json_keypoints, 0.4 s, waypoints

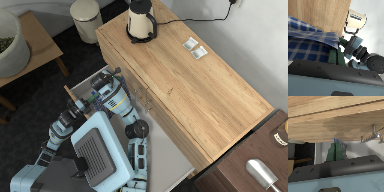R 768 -74 476, 53 -29 -80, -57 -82 -8, 4. L 658 31 463, 76 -65 3, -2 2 100, 3. Camera 121 -319 1767, 39 6 -92, 12 -99 -2
{"right": {"points": [704.4, -39.7, 571.1, 775.0, -64.5, 476.6, 761.6, -83.9, 474.6]}, "left": {"points": [567.0, 108.7, 459.4, 658.2, 31.3, 474.1, 658.7, 30.9, 451.4]}}

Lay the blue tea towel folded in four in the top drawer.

{"right": {"points": [709.3, -16.3, 447.3, 804.6, -47.4, 380.1, 788.1, -63.5, 369.1]}, "left": {"points": [613.2, 138.8, 421.0, 695.2, 56.4, 389.6, 690.3, 61.1, 370.8]}}
